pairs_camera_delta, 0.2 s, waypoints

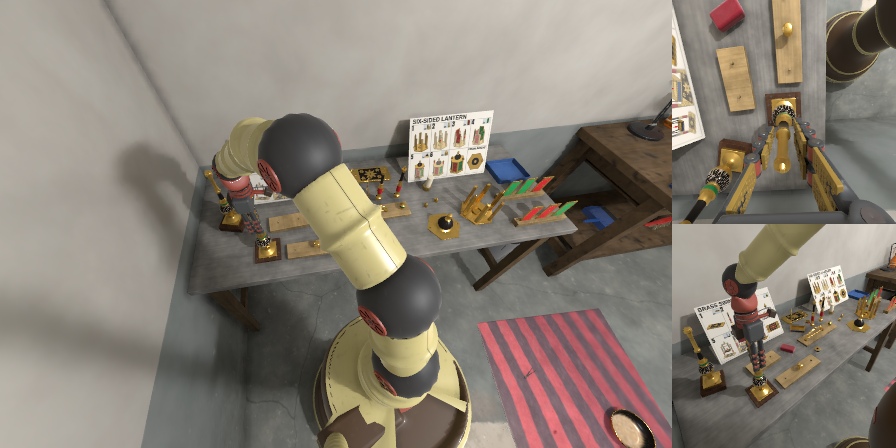R -283 3 892, 0 58 82, 15 81 -57, 31. Camera 916, 0 -58 -81

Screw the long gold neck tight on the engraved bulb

position x=+0 y=+0 z=-1 rotation rx=+0.0 ry=-14.5 rz=-20.3 grip=-18
